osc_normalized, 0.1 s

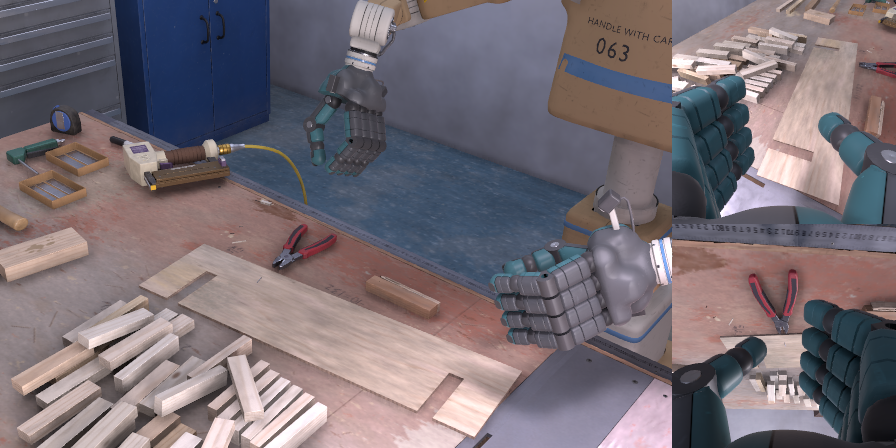R 452 -426 178, 41 2 -91, -4 100 0, 36, tips 0 -32 180, 43 29 183, 14 29 183, -14 29 183, -43 29 183. L 677 106 233, 42 -82 -39, -89 -45 0, 72, tips 0 51 181, 43 -47 184, 14 -47 184, -14 -47 184, -43 -47 184. Camera 1590 529 886, -67 -55 -50, -65 76 3

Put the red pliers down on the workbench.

done
